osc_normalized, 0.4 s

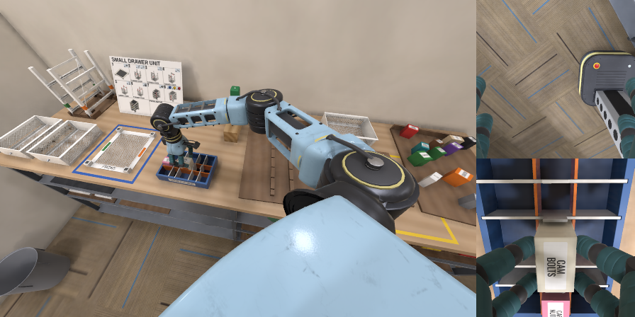R 556 -144 863, 0 -1 -100, -60 80 -1, 27, tips 18 -21 131, 19 22 131, -19 22 131, -19 -22 131. L 378 427 1142, 0 0 -100, 0 -100 0, 112, tips 19 66 131, 19 -66 131, -19 -66 131, -19 66 131. Base. Head -41 53. Camera 110 -48 1400, 45 -40 -80, -66 -75 0

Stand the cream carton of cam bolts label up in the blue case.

[-0.001, -0.004, -0.066, 0.000, 0.000, 0.000, 0.78, 0.000, 0.000, 0.000, 0.000, 0.000, 0.000, 0.000, 0.000, 0.000, 0.000, 0.000, 0.000, 0.000, 0.000, 0.000, 0.000, 0.000, 0.000, -1.00, 0.000, 0.000, 0.000, 0.000, 0.000, 0.000, 0.000, 0.000, 0.000, 0.000, 0.000, 0.000, 0.000, 0.000, 0.000, 0.000, 0.000]
